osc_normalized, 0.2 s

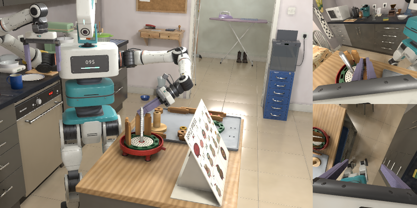R 360 -230 1260, 0 0 -100, -34 -94 0, 128. L 507 195 1054, -4 -85 -53, -100 5 0, 11. Base. Camera 1996 -168 1679, -90 27 -35, 28 96 2

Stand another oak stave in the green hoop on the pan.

[0.000, 0.000, 0.000, 0.000, 0.000, 0.000, -1.00, 0.000, 0.000, 0.000, 0.000, 0.000, 0.000, 0.59, 0.000, 0.000, 0.000]
